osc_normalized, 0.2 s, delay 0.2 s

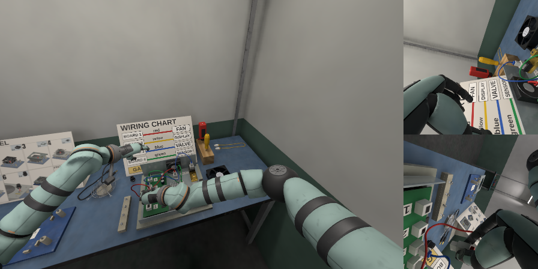R 443 232 140, 77 42 -47, -48 88 0, 2, tips 15 28 104, 14 46 105, 6 38 53. L 547 281 244, 60 6 -80, -54 77 -35, 33, tips 13 -8 104, 13 -71 105, 5 -37 62. Base. Camera 123 5 642, 82 3 -57, 3 -100 0

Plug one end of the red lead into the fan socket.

[-0.054, 0.038, -0.109, 0.025, 0.120, -0.054, 1.00, 0.000, 0.000, 0.000, 0.000, 0.000, 0.000, 0.000, 0.000, 0.000, 0.000, 0.000, 0.000, 0.000, 0.000, 0.000, 0.17, 0.000, 0.000, 0.000, 0.000, 0.000, 0.000, 0.000, 0.000, 0.000, 0.000, 0.000, 0.000]
